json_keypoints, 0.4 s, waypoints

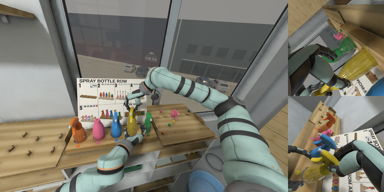R 520 -221 196, 0 0 -100, 64 77 -1, 12, tips 14 28 103, 17 51 105, 3 55 105. L 476 -212 114, 94 -28 -17, 29 96 0, 64, tips 13 -1 104, 18 -78 105, 3 -78 105. Base. Head -31 19. Camera 182 -50 488, 72 -49 -49, -51 -85 10
{"right": {"points": [520.1, -220.2, 316.2, 509.5, -233.0, 196.3, 530.1, -208.6, 196.1], "thumb": [13.8, 28.2, 103.3], "index": [17.2, 51.1, 104.9], "middle": [3.5, 54.5, 104.8]}, "left": {"points": [362.4, -178.6, 135.1, 487.7, -172.2, 114.2, 463.7, -252.5, 114.3], "thumb": [12.6, -1.3, 104.0], "index": [17.6, -77.7, 105.3], "middle": [3.3, -77.8, 105.2]}, "base": [0.0, 0.0, 0.000], "head": [-0.548, 0.337]}

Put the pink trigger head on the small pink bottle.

{"right": {"points": [519.6, -222.4, 315.7, 515.8, -232.5, 195.8, 522.7, -213.7, 195.6], "thumb": [13.0, 40.6, 99.2], "index": [17.2, 41.6, 101.7], "middle": [3.5, 50.5, 103.4]}, "left": {"points": [356.0, -176.7, 135.8, 481.2, -170.1, 114.9, 457.3, -250.6, 114.9], "thumb": [12.6, -0.8, 103.9], "index": [17.7, -77.7, 105.3], "middle": [3.3, -78.7, 105.1]}}
